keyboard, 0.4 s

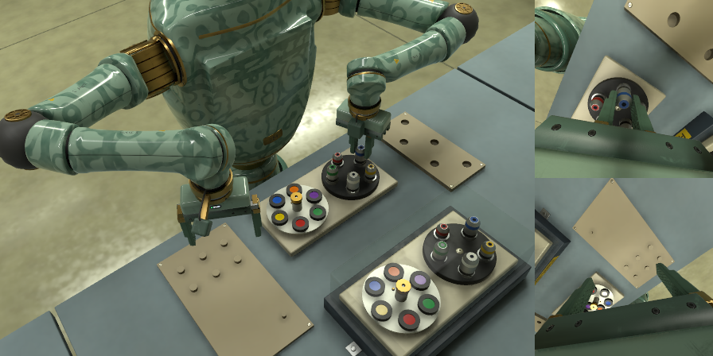R -138 722 523, 0 100 0, -99 0 -11, 108. L 151 838 829, 1 100 -1, 83 -1 -56, 25. Camera 1764, -6 74 67, 100 8 0

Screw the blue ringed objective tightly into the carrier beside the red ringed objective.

L> i1 e34 x6
